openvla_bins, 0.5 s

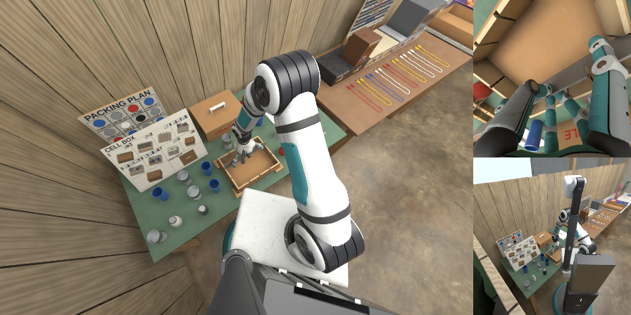R 48 -24 974, 9 40 91, -53 -76 38, 0, tips 0 -5 143, 89 -29 145, 5 2 143, -6 2 143, -89 -29 145. Base. Camera 965, 0 -43 -90

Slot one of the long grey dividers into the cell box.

127 132 135 128 128 128 27 128 128 128 128 128 128 128 128 128 128 128 128 128 128 128 128 128 128
